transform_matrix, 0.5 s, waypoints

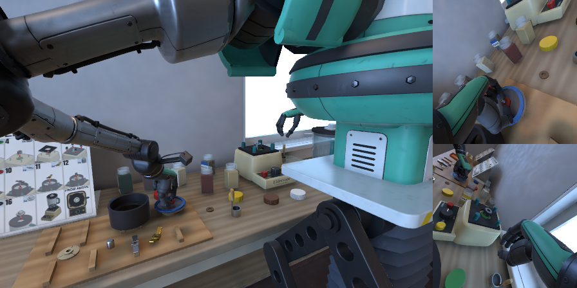R 539 -271 150, 12 24 -96, 42 87 26, 10, tips 15 35 124, 21 59 125, 4 60 125, -12 60 122, -27 62 109. L 372 291 25, 0 0 -100, -87 50 0, 8, tips 18 -30 107, 19 -62 108, 7 -45 65, -10 -42 57, -22 -41 52. Base. Camera -214 372 343, 90 -36 -24, -38 -92 -3
right matrix: -0.898 0.423 0.117 0.539 0.439 0.867 0.237 -0.271 -0.001 0.264 -0.965 0.150; gripper: 0.010; thumb: 0.015 0.035 0.124; index: 0.021 0.059 0.125; middle: 0.004 0.060 0.125; ring: -0.012 0.060 0.122; little: -0.027 0.062 0.109
left matrix: -0.500 -0.866 -0.003 0.372 -0.866 0.500 -0.004 0.291 0.005 0.000 -1.000 0.025; gripper: 0.008; thumb: 0.018 -0.030 0.107; index: 0.019 -0.062 0.108; middle: 0.007 -0.045 0.065; ring: -0.010 -0.042 0.057; little: -0.022 -0.041 0.052
base: 0.000 0.000 0.000

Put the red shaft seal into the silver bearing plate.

right matrix: -0.898 0.423 0.117 0.539 0.439 0.867 0.236 -0.271 -0.001 0.264 -0.965 0.150; middle: 0.004 0.059 0.125; little: -0.027 0.061 0.109
left matrix: -0.501 -0.866 -0.002 0.372 -0.866 0.501 -0.004 0.291 0.004 0.000 -1.000 0.021; gripper: 0.000; thumb: 0.017 -0.033 0.105; index: 0.019 -0.057 0.105; little: -0.021 -0.041 0.052
